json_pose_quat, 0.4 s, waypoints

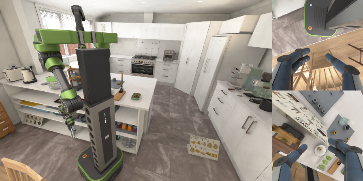R 768 -366 1281, -2 -29 -96, -33 -90 28, 55, tips 0 -36 146, 12 36 146, -12 35 147. L 37 219 840, 0 0 -100, -100 0 0, 40, tips 0 29 145, 12 -28 146, -12 -28 146. Base. Camera -902 491 1675, 55 -71 -44, -78 -62 4
{"right": {"position": [0.768, -0.366, 1.281], "rotation": [0.144, 0.975, -0.167, 0.015], "gripper": 0.055, "thumb": [0.000, -0.036, 0.146], "index": [0.012, 0.036, 0.146], "middle": [-0.012, 0.035, 0.147]}, "left": {"position": [0.037, 0.219, 0.840], "rotation": [0.000, -0.708, 0.706, 0.002], "gripper": 0.040, "thumb": [0.000, 0.029, 0.145], "index": [0.012, -0.028, 0.146], "middle": [-0.012, -0.028, 0.146]}, "base": [0.000, 0.000, 0.000]}

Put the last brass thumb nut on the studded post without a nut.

{"right": {"position": [0.739, -0.518, 1.215], "rotation": [0.195, 0.977, 0.086, 0.033], "middle": [-0.012, 0.036, 0.147]}, "left": {"rotation": [0.001, -0.708, 0.706, 0.001], "index": [0.012, -0.027, 0.147], "middle": [-0.012, -0.027, 0.147]}}
